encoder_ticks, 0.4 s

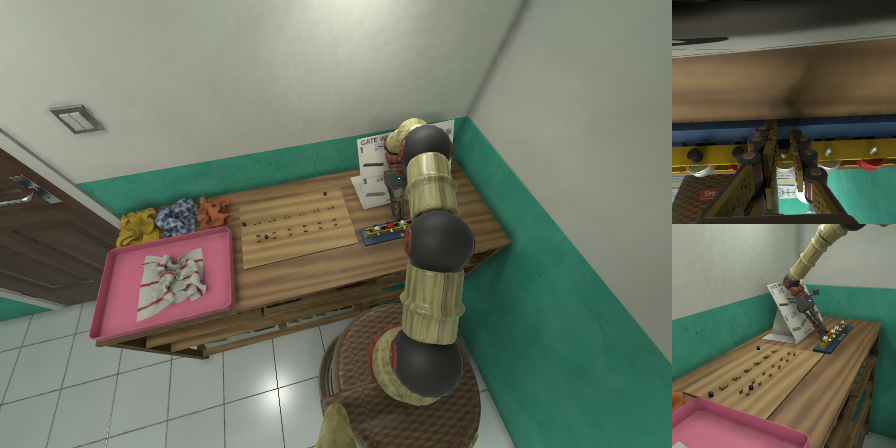R joints 18 51 26 57 -11 81 -13, 557 -229 48, -60 1 -80, -1 -100 0, 14. Torso joints 257. Base. Camera 47 171 934, 50 -13 -86, -25 -97 0
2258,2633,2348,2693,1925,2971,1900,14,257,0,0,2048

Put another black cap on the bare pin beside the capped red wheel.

2257,2631,2349,2695,1926,2971,1901,10,257,0,0,2048
